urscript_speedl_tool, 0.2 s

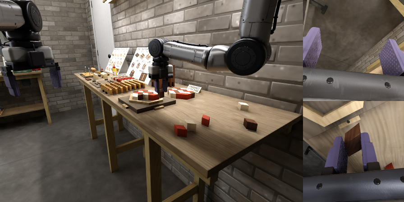R 36 182 715, 0 100 -1, 96 0 28, 25. L -318 96 449, 0 100 0, 57 0 82, 94. Base. Camera 274, -1 31 95, 100 3 0

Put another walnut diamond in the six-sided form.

speedl(in_tool([0.164, -0.149, 0.004, -0.03, 0.02, 0.41]), a=5) # right
rq_move(255) # right
speedl(in_tool([0.000, 0.000, 0.000, 0.00, 0.00, 0.00]), a=5) # left
rq_move(0) # left
set_base([0.000, 0.000, 0.00])
